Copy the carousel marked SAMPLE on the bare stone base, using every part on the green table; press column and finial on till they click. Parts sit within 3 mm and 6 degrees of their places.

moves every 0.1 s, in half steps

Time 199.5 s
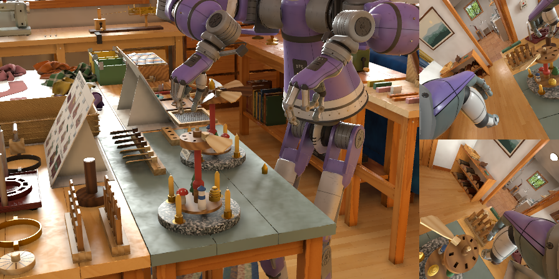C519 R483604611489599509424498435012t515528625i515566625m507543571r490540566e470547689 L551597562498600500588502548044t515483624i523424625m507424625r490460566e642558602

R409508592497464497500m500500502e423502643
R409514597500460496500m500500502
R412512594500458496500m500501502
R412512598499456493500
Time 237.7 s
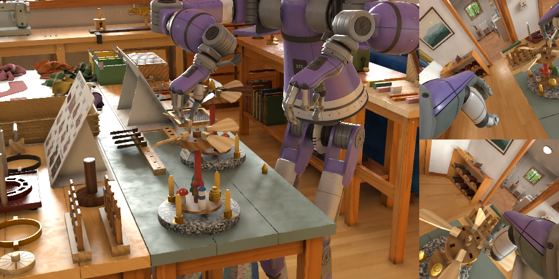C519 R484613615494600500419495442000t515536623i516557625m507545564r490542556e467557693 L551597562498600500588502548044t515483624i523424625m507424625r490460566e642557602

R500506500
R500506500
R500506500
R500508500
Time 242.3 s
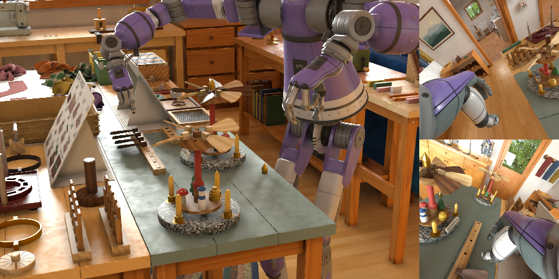C519 R434639725520598504524499403012t515528624i515566625m506543574r490540566e470559782 L551597562498600500588502548044t515483624i523424625m507424625r490460566e642557602

R504606557503482499500
R503590537503488499500
R501572521e482522467
R500554509
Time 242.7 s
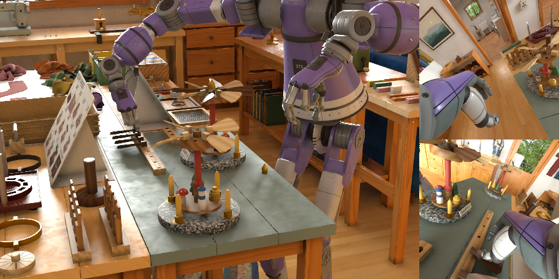C519 R434656732521598507530500405012t515528624i515566625m506543574r490540566e466565775 L551597562498600500588502548044t515483624i523424625m507424625r490460566e642557602

R498540504
R501526503
R500512500
hold
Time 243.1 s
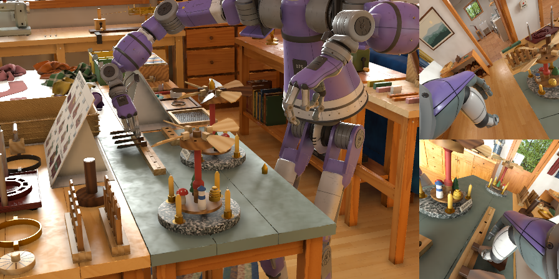C519 R434661732520598507530500405012t515528624i515566625m506543574r490540566e465567772 L551597562498600500588502548044t515483624i523424625m507424625r490460566e642557602

hold
hold
R510506502500502500500t500498500i499502500
R521516507
R524526509500504500500i500501500
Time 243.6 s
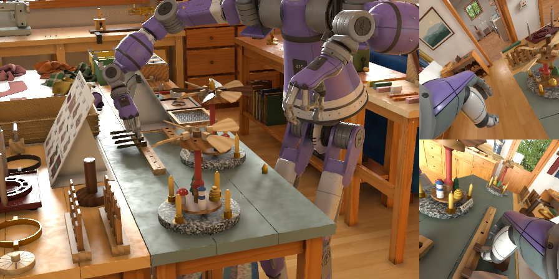C519 R436662733520598507529500404014t515526625i515568625m506543574r490540566e465567773 L551597562498600500588502548044t515483624i523424625m507424625r490460566e642557602

R519530507
R512530503
R504524502
R500514500
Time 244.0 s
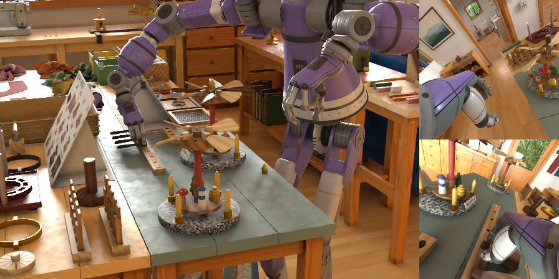C519 R439668734520598506528500404015t514526625i515568625m506543574r490540566e465569773 L551597562498600500588502548044t515483624i523424625m507424625r490460566e642557602

hold
hold
hold
Rt501507500i500495500
Rt500511500i500489500
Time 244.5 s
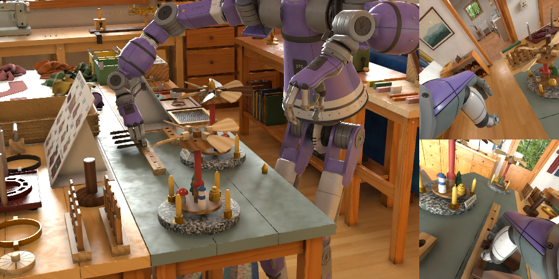C519 R439669733520598506528500404013t515527625i515567625m506543574r490540566e465570772 L551597562498600500588502548044t515483624i523424625m507424625r490460566e642557602

Rt501507498i501494498
Rt500501500i500498500
Rt500499500i500499500
Rt501510497i501489497m500500499r500500499
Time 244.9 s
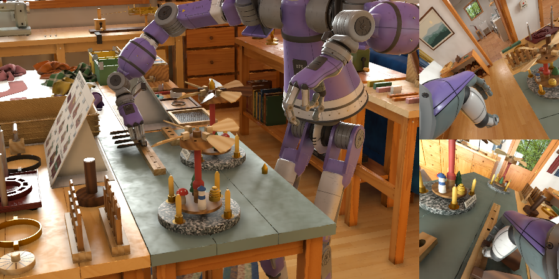C519 R439669734520598506528500404004t515533624i516561625m506543574r490540566e465570772 L551597562498600500588502548044t515483624i523424625m507424625r490460566e642557602

Rt502521492i503479491m500500497r500500497
Rt503527489i505475488
R500498500m500500497r500500497
R500486500m500500497r500500497
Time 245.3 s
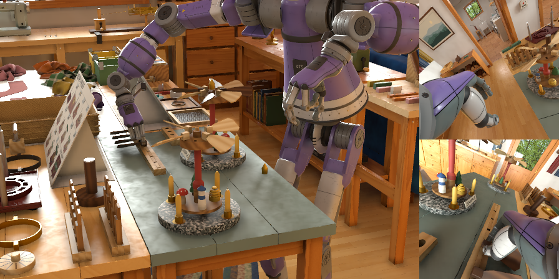C519 R439669734520598506528500404000t515536623i516557624m506544571r490540563e465570772 L551597562498600500588502548044t515483624i523424625m507424625r490460566e642557602

R499472497m500500497
R501462489t503524489m500500497r500500497
R503458475
R509450447498502499500m500500497r500501497
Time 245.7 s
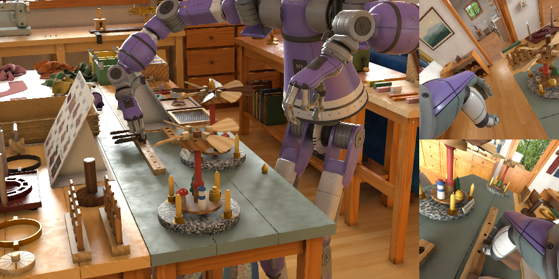C519 R439662731520598506528500404000t515537623i516557624m506544568r490540559e467566776 L551597562498600500588502548044t515483624i523424625m507424625r490460566e642557602

R511442424498504499500
R514434407500506500500t503524490m500500497r500501498
R516428399500508500500
R518426394497510501500m500501498r500501499
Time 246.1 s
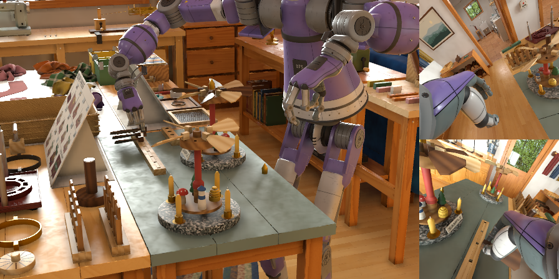C519 R442648713520598505524500403000t515536623i516557624m506544564r490542557e467563777 L551597562498600500588502548044t515483624i523424625m507424625r490460566e642557602

R518428394497510501500
R520428395498512499500
R521430393498512499500
R524430392497512501500
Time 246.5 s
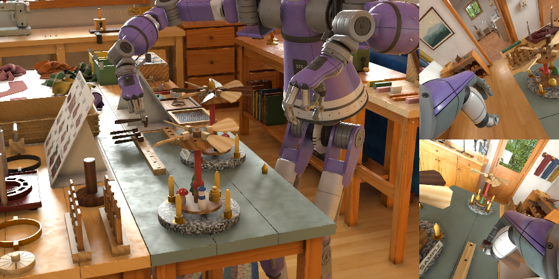C519 R446633691520598502516499401000t515536623i516557624m506545563r490542556e464561772 L551597562498600500588502548044t515483624i523424625m507424625r490460566e642557602

R526434395497512501500
R529434394497514501500e477488450
R532438393499514502500e475480440
R535440391499514502500
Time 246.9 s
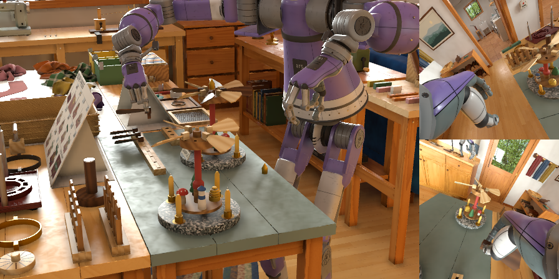C519 R452620669519598500507498400000t515536623i516557624m506545563r490542556e459559762 L551597562498600500588502548044t515483624i523424625m507424625r490460566e642557602

R540444391497514501500
R543446394497512501500
R546450391499512502500
R549454390499512502500e490470403
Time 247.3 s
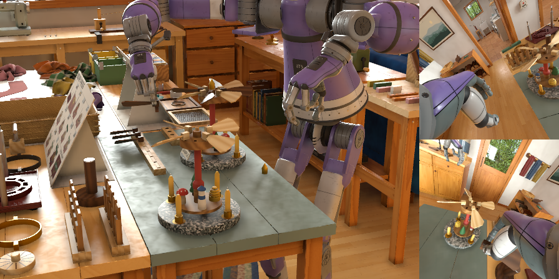C519 R461609646518598498498498400000t515536623i516557624m506545563r490542556e455555745 L551597562498600500588502548044t515483624i523424625m507424625r490460566e642557602

R554456388497512501500e497466397
R556462389497512501500e505468394
R555470391499510502500e512476393
R556492394499510502500e519486392
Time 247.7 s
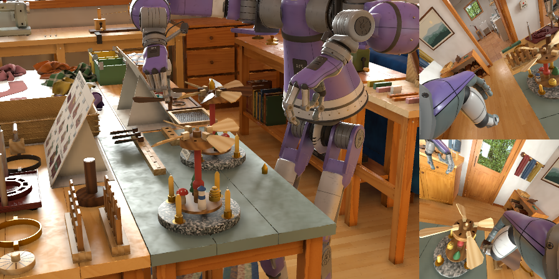C519 R472601623517598496491497400000t515536623i516557624m506545563r490542556e456549723 L551597562498600500588502548044t515483624i523424625m507424625r490460566e642557602

R551516405498508499500e524498401
R535538435498506499500e520510434
R516550466e511522461
R505550489499502502500e504524482
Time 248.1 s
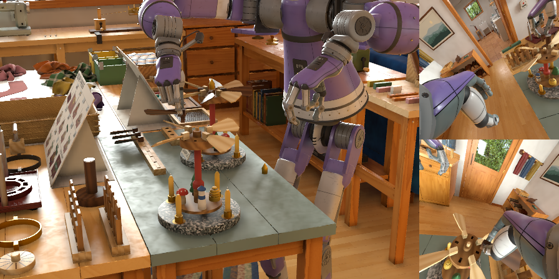C519 R480607608517598495486497401000t515536623i516557624m506545563r490542556e460550707 L552597562498600500588502548044t515483624i523424625m507424625r490460566e642557602

R501538498
R500520500
hold
hold
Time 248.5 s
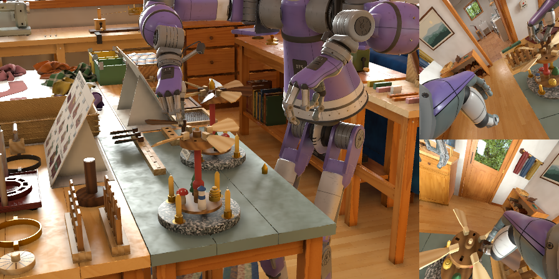C519 R480612607516599495486497401000t515536623i516557624m506545563r490542556e460553707 L551597562498600500588502548044t515483624i523424625m507424625r490460566e642557602

hold
hold
R500502500
R500508500501502498500
R500510500501504498500
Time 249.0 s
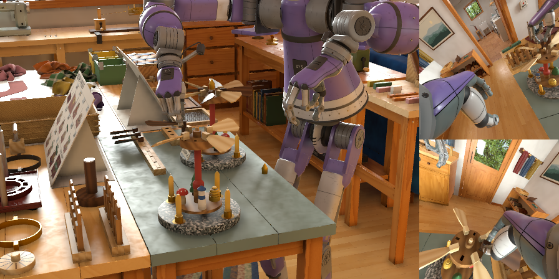C519 R480613607517598495485497401000t515536623i516557624m506545563r490542556e460553707 L551597562498600500588502548044t515483624i523424625m507424625r490460566e642557602

R500508500
R500506500
R502506501
R500506500
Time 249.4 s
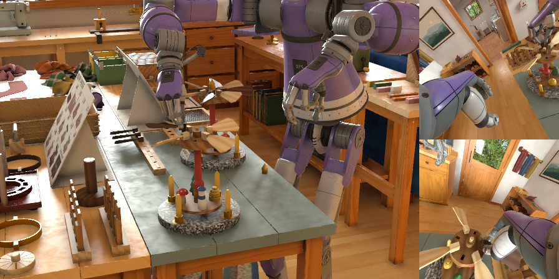C519 R480614607517598495484497401000t515536623i516557624m506545563r490542556e460554706 L551597562498600500588502548044t515483624i523424625m507424625r490460566e642557602

R500506500
R499508502
R500508500
R500510500
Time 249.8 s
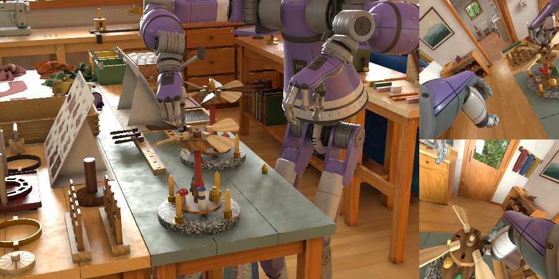C519 R480616607517598495484497401000t515536623i516557624m506545563r490542556e460555706 L551597562498600500588502548044t515483624i523424625m507424625r490460566e642557602

R500512500
R500514500
R500512500
R500508500
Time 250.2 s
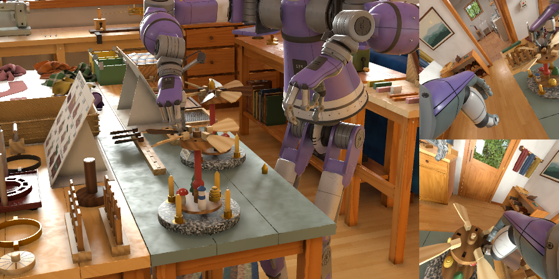C519 R480618607517598495484497401000t515536623i516557624m506545563r490542556e460556706 L551597562498600500588502548044t515483624i523424625m507424625r490460566e642557602

hold
hold
Rt501513496i502488496
Rt500499500i500499500
Ri500501500
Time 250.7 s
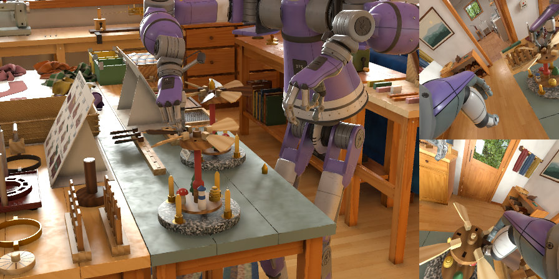C519 R480618607517598495484497401002t515535624i516558625m506545563r490542556e460556706 L551597562498600500588502548044t515483624i523424625m507424625r490460566e642557602

Rt500498500i500501500
Rt500499500i500502500
Rt500498500i499502500
Rt500496500i499504500
R500490500i500503500m500500501r500500501
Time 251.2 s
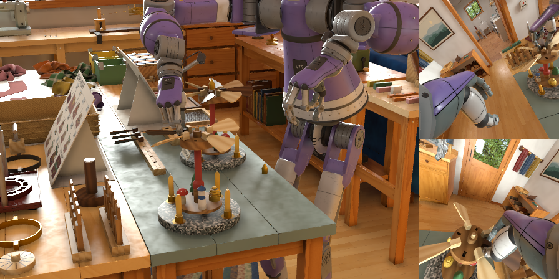C519 R480619608517598495484497401006t515532624i515561625m506545563r490542556e460556706 L551597562498600500588502548044t515483624i523424625m507424625r490460566e642557602

R500474500t501496500i500503500m500500502r500499505
R498460504i500502500m500497505
R498454508500502500500m500499504r500499505
R490456535501510503500t500499501i500501501m500498505r500499505e490466535
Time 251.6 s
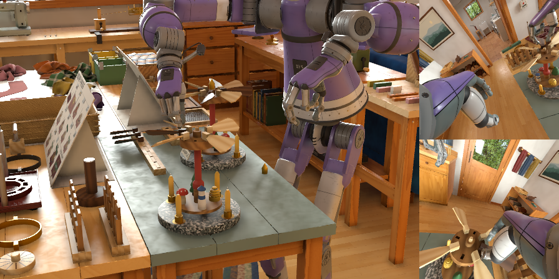C519 R480612608517598495484497401010t515529624i516565625m506543568r490541561e460553708 L551597562498600500588502548044t515483624i523424625m507424625r490460566e642557602

R479462570501520503500m500499504e482464567
R469480600503532503500r500499503
R466500616503540503500m500500502
R465512623504546506500m500501502r500500501
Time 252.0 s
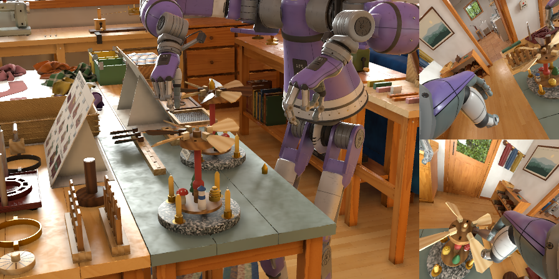C519 R474607627512599492463497407011t515528625i516566626m506542571r490540566e456548725 L551597562498600500588502548044t515483624i523424625m507424625r490460566e642557602

R464522625506552507500
R465528623506556505500e500512590
R466530621506558505500m500501501e504512581
R465532623508562506500m500501501e507514570
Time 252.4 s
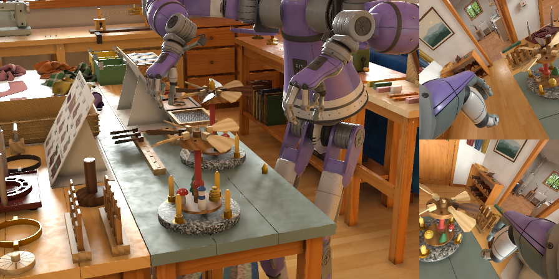C519 R467612652505599491431497428012t515528625i516565626m506543573r490540566e456551745 L551597562498600500588502548044t515483624i523424625m507424625r490460566e642557602

R466534621511564505500m500501501e509518561
R466534621511566505500e511514552
R466534621512568503500
R465540623513570501500
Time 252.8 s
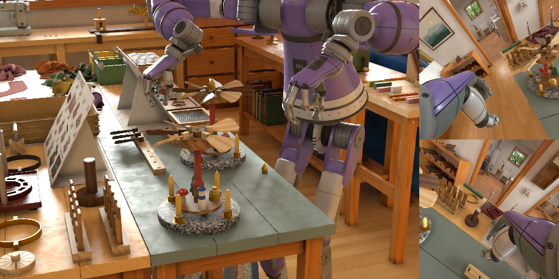C519 R459619678499600496405498467012t515528625i516565626m506544574r490540566e458555758 L551597562498600500588502548044t515483624i523424625m507424625r490460566e642557602

R465540618513570501500
R465540618513570500500
R463542622513572500500
R464542620512570497500
